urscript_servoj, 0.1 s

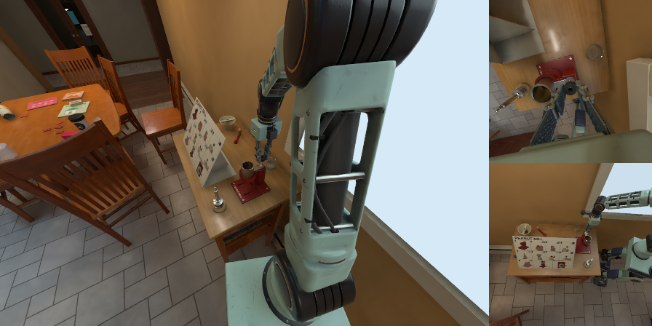R joints -7 19 -11 110 4 52 -26, 472 -16 201, 0 0 -100, 34 -94 0, 25. Torso joints 344. Base. Head -8 48. Camera -2 124 699, 67 -9 -74, -13 -99 0
servoj([-0.1217, 0.3235, -0.1883, 1.9175, 0.0775, 0.9057, -0.4549])
rq_move(208)
set_torso([0.344])
set_base([0.000, 0.000, 0.0000])
set_head([-0.1338, 0.8352])

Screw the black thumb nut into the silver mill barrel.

servoj([-0.1206, 0.3299, -0.1872, 1.9215, 0.0792, 0.8957, -0.4562])
rq_move(226)
